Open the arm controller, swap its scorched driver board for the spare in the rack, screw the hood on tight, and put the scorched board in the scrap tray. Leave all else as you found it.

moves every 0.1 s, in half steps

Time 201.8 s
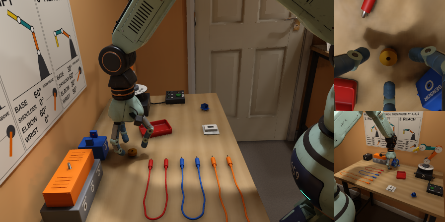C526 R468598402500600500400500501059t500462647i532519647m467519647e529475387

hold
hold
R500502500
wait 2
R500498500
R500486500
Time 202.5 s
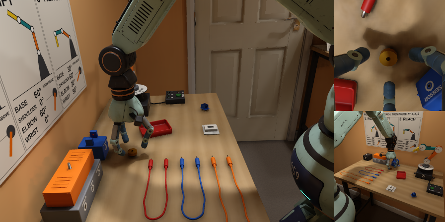C526 R468598402500600500400500501059t500462647i532519647m467519647e529475387

R501472496500500502500t500494500i505503500m495503500
R500454490t500482500i516509500m485509500
R496440481500500502500t500477500i521512500m480512500
R485432466500500502500
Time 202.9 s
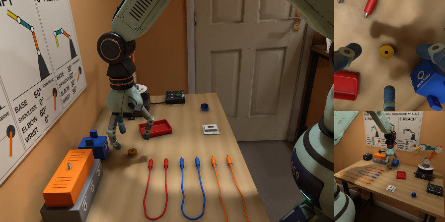C526 R468589399499600500400499501088t500447647i545526647m455526647e533470385

R474430449500500502500m491505499
R466444440500500502500
R458456430499500504500
R452474426
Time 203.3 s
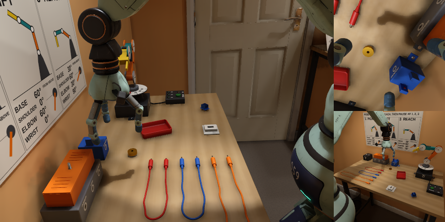C526 R462577388497600500400497501107t500438647i553531647m447531647e536467379

R448488426500500502500
R442498426501500504500
R440498428
R440498434499500504500
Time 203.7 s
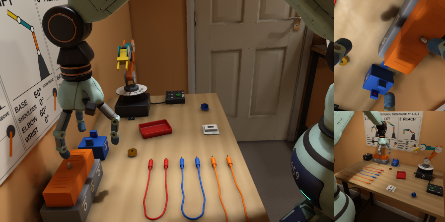C526 R448574370495600501400495501107t500438647i554531647m446531647e530473372

R445502443499500504500
R461518461499500504500
R476532477
R486532487
